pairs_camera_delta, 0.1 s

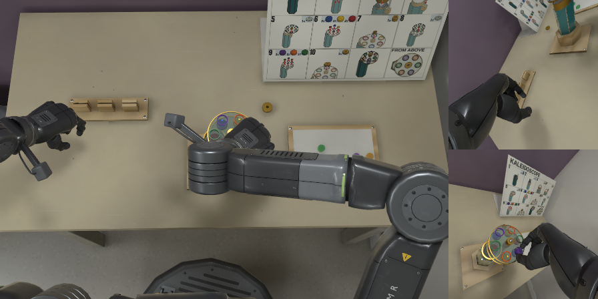R 33 -5 921, -4 26 97, 69 -69 21, 4, tips 15 34 125, 15 62 126, 7 44 66, -10 42 59, -21 41 53. L -333 -25 1015, -2 30 95, -65 72 -24, 13, tips 15 -27 125, 15 -67 125, 7 -44 74, -10 -40 66, -21 -39 60. Base. Camera 1091, 1 -31 -95

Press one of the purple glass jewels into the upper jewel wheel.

R: position x=+0 y=+1 z=+2 grip=-4 thumb thumb_x=+0 thumb_y=+4 thumb_z=-1 index index_x=+1 index_y=-6 index_z=-1 middle middle_x=+0 middle_y=+0 middle_z=+0 ring ring_x=+0 ring_y=+0 ring_z=+0 little little_x=+0 little_y=+0 little_z=+0 | L: position x=+0 y=+0 z=+0 grip=-1 index index_x=+0 index_y=+1 index_z=+0 middle middle_x=+0 middle_y=+0 middle_z=+0 ring ring_x=+0 ring_y=+0 ring_z=+0 little little_x=+0 little_y=+0 little_z=+0 | base forward=+0 left=+0 turn_left=+0.0
